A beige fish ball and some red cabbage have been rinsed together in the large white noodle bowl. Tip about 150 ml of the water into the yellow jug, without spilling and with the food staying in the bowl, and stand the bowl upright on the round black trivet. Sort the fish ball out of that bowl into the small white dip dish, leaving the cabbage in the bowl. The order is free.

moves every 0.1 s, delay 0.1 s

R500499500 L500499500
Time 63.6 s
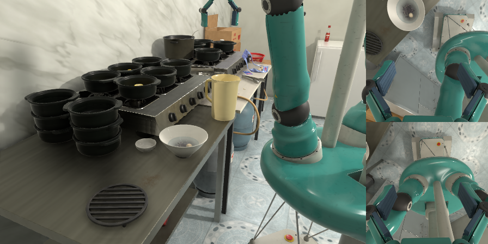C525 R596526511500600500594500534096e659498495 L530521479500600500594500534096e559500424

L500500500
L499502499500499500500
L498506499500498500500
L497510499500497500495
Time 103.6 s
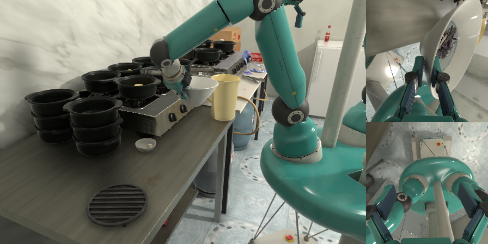C525 R596526511500600500594500534096e659498495 L503576478527571565532429563012e550502434

L515485520
L516486521
L517487522
L516488523502500499500
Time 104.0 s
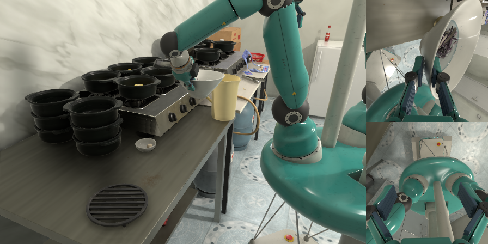C525 R596526511500600500594500534096e659498495 L509571487527571565532430563012e557500433

L516488523
L516488523
L515489522502500500500
L513490521
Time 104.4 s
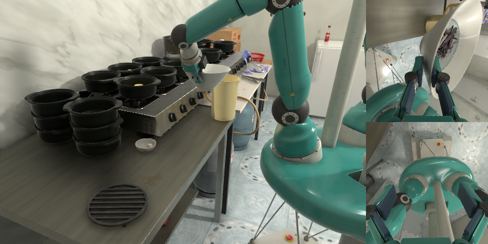C525 R596526511500600500594500534096e659498495 L517568498526571565532430564012e561499431

L512491521
L511493520502500499500
L511494518501500499500
L510495517500501500500
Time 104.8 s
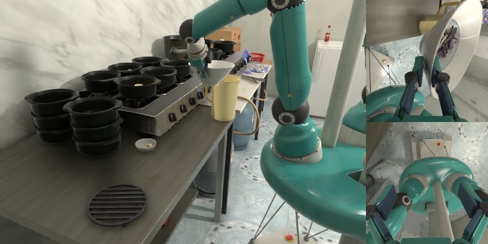C525 R596526511500600500594500534096e659498495 L522566507526572564532431565012e562498430

L509496517500501500500
L508496517500500500500
L508495516500500500500
L508495515499500500500
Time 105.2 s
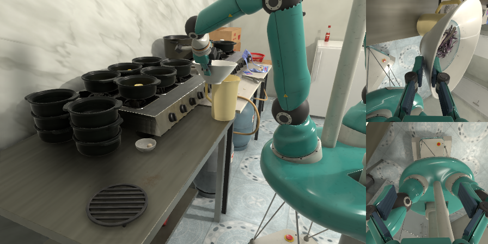C525 R596526511500600500594500534096e659498495 L526565515525575561534434567012e560499430

L508496514499500501500
L507496514499500501500
L506496513499500500500
L506496512500500500500
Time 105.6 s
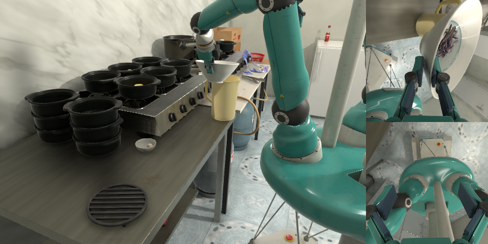C525 R596526511500600500594500534096e659498495 L529565522523579557535439571012e558499432

L505495511500500501500
L505495509499500501500
L505496508499500500500
L504496508500500500500
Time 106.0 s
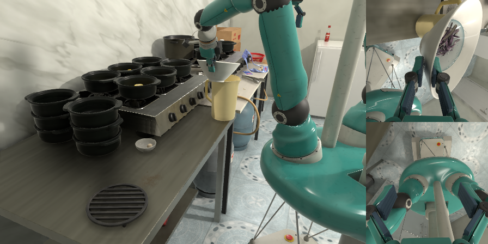C525 R596526511500600500594500534096e659498495 L531565526521582554536443573012e555500434

L504496507500501500500
L504497506
L503497505501500500500
L502496504
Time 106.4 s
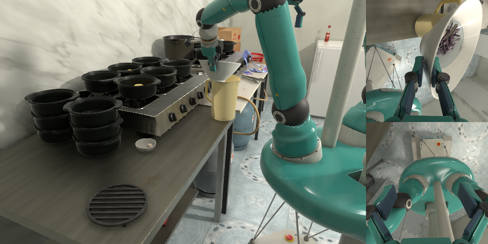C525 R596526512500600500594500534096e659498495 L533565530520583551538445575012e554500437

L502495502501500499500
L502496501501500499500
hold
hold
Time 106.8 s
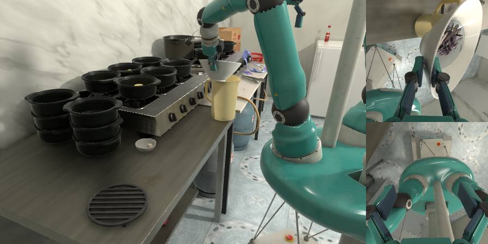C525 R596526511500600500594500534096e659498495 L534565531520584550538446576012e553500439

hold
L500496499
hold
hold
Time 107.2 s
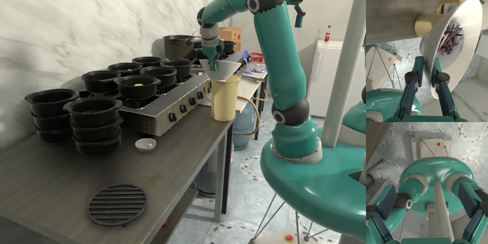C525 R596526511500600500594500534096e659498495 L533565531520584550538446575012e553500439

hold
hold
hold
hold
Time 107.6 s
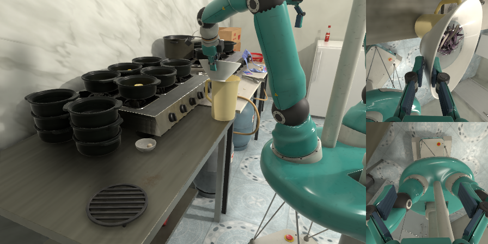C525 R596526511500600500594500534096e659498495 L533565531520584550538446575012e553500439

hold
hold
hold
hold
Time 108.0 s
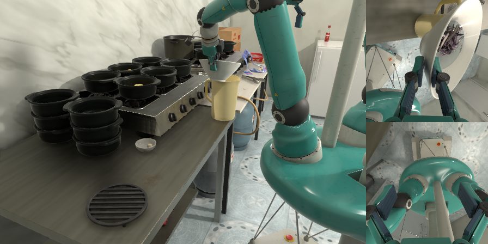C525 R596526511500600500594500534096e659498495 L533565531520584550538446575012e553500439

hold
hold
hold
hold
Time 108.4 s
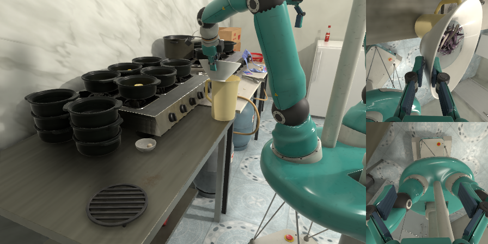C525 R596526511500600500594500534096e659498495 L533565531520584550538446575012e553500439

hold
hold
hold
hold
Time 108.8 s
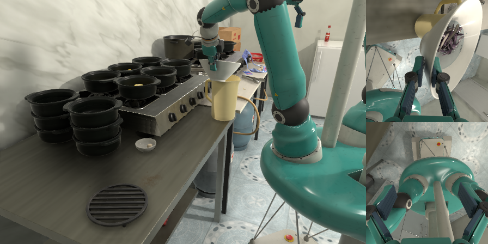C525 R596526511500600500594500534096e659498495 L533565531520584550538446575012e553500439

hold
hold
hold
hold
